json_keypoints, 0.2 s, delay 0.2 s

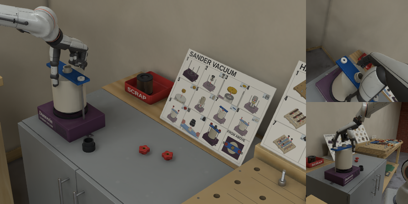R 499 -175 219, -1 0 -100, 100 9 -1, 116, tips 22 -1 177, 34 137 178, 9 136 178, -15 60 80, -31 59 72. Base. Camera -686 -1413 1114, 70 50 -51, 59 -81 1
{"arm": {"points": [500.2, -175.0, 338.5, 431.9, -180.8, 218.9, 567.1, -168.6, 218.1], "thumb": [22.0, -0.6, 177.3], "index": [34.0, 136.6, 178.4], "middle": [8.8, 136.5, 177.8], "ring": [-14.6, 60.0, 79.6], "little": [-31.2, 59.3, 72.1]}, "base": [0.0, 0.0, 0.000]}

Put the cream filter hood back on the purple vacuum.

{"arm": {"points": [500.1, -175.5, 335.8, 439.1, -180.7, 216.1, 559.8, -169.7, 215.5], "thumb": [23.3, 35.5, 177.3], "index": [32.6, 119.5, 180.3], "middle": [8.7, 118.3, 176.8], "ring": [-14.5, 59.7, 79.5], "little": [-30.5, 59.3, 71.9]}, "base": [-0.1, 0.0, 0.000]}
